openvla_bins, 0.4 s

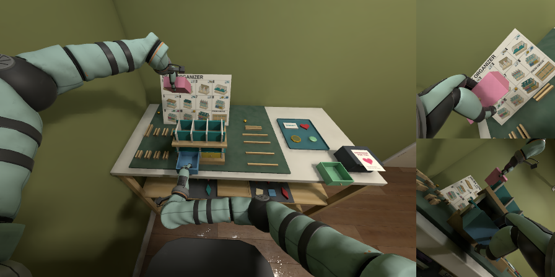R -91 149 634, 15 -1 99, 13 -99 -3, 9, tips 13 27 104, 17 49 104, 3 49 104. L -144 -223 603, 0 61 79, -4 79 -61, 10, tips 12 -27 104, 18 -49 105, 3 -51 103. Base. Camera 1414, 0 -68 -73

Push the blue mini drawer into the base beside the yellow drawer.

128 122 134 128 128 128 0 128 128 128 128 128 128 128 128 128 128 128 128 128 128 128 0 128 128 128 128 128 128 128 128 128 128 128 128
